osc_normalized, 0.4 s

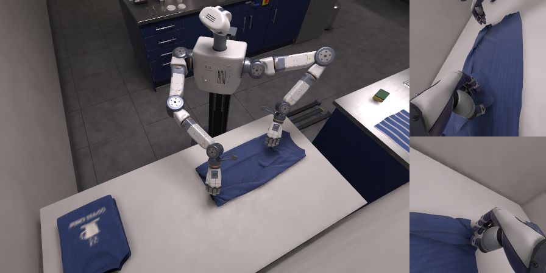R 697 134 69, 11 3 -99, 97 19 12, 12, tips 15 34 124, 21 60 126, 4 60 126, -13 61 122, -28 63 109. L 320 378 75, 0 0 -100, -99 14 0, 31, tips 14 -24 125, 21 -70 125, 4 -70 125, -13 -71 121, -28 -72 109. Base. Camera 1158 184 1183, -57 -14 -81, -24 97 0

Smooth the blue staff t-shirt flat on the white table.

[-0.004, 0.007, -0.188, -0.007, 0.039, 0.003, 0.75, 0.000, 0.000, 0.000, 0.000, 0.000, 0.000, 0.000, 0.000, 0.000, 0.000, 0.000, 0.000, 0.000, 0.000, 0.000, -0.003, -0.001, -0.213, -0.008, 0.003, -0.018, 0.36, 0.000, 0.000, 0.000, 0.000, 0.000, 0.000, 0.000, 0.000, 0.000, 0.000, 0.000, 0.000, 0.000, 0.000, 0.000, 0.000, 0.000, 0.000]
